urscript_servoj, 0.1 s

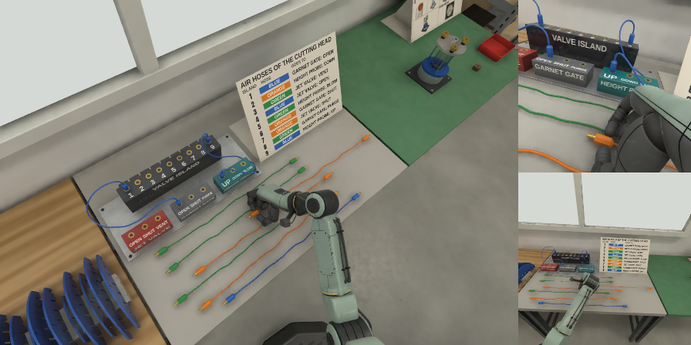R joints 20 17 97 33 -84 -8, 649 -48 -1, -2 42 -91, 100 3 -1, 7, tips 22 38 129, 24 77 129, 8 53 85, -13 49 75. Torso joints 614. Base. Camera 384 187 948, 36 -30 -88, -52 -85 7
servoj([0.3528, 0.2911, 1.6844, 0.5711, -1.4672, -0.1464])
rq_move(239)
set_thumb([0.022, 0.038, 0.129])
set_index([0.024, 0.077, 0.129])
set_middle([0.008, 0.053, 0.085])
set_ring([-0.013, 0.049, 0.075])
set_torso([0.614])
set_base([0.000, 0.000, 0.0000])

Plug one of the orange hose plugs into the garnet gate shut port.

servoj([0.3511, 0.2906, 1.6773, 0.5691, -1.4693, -0.1468])
rq_move(227)
set_thumb([0.022, 0.034, 0.129])
set_index([0.023, 0.078, 0.130])
set_middle([0.008, 0.053, 0.089])
set_ring([-0.013, 0.049, 0.079])
set_base([0.000, 0.000, 0.0001])
